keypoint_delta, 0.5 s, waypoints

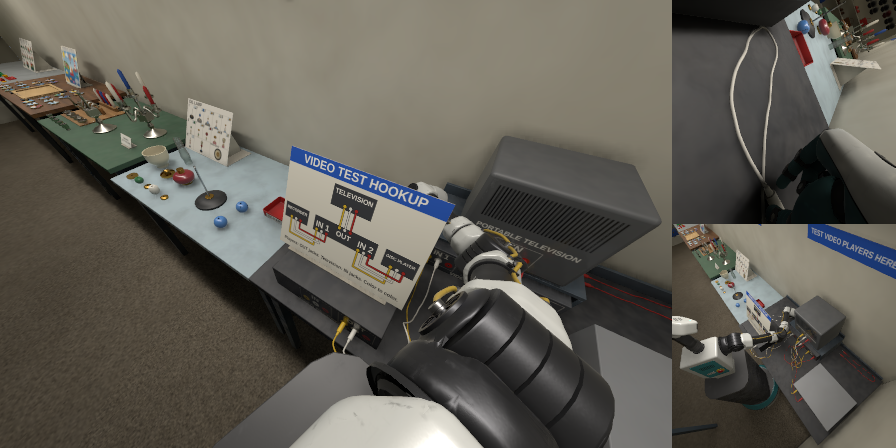R 238 651 657, 11 92 38, -95 -2 32, 9, tips 15 30 124, 15 63 126, 6 44 74, -10 40 66, -22 39 59. Base. Head -38 45. Camera 669, 1 73 69, 100 -1 0

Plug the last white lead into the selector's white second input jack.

R501492499504501498495500501t500500500i500500500m500500500r500500500l500500499 B500500501
